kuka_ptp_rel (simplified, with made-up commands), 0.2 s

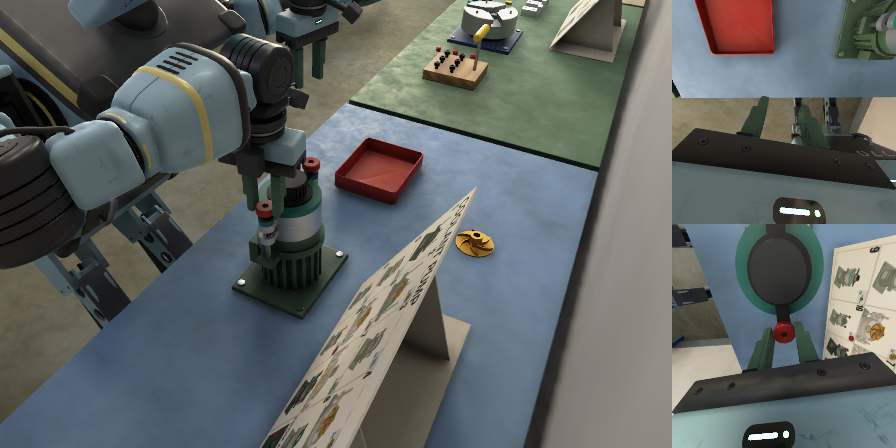R joints 141 30 -90 114 -69 92 -16, 415 -92 203, 0 0 -100, 99 17 0, 28. L joints 135 52 -65 135 124 -108 -102, 309 210 252, -1 0 -100, -22 -98 0, 43. Torso joints 367. Base. Camera 793 -615 707, -34 68 -65, 88 47 3

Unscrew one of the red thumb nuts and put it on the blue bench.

R: PTP_REL {A1 -2.19, A2 -0.01, A3 2.43, A4 -0.22, A5 -0.80, A6 1.72, A7 -23.27}
R: GRIP(0.0)
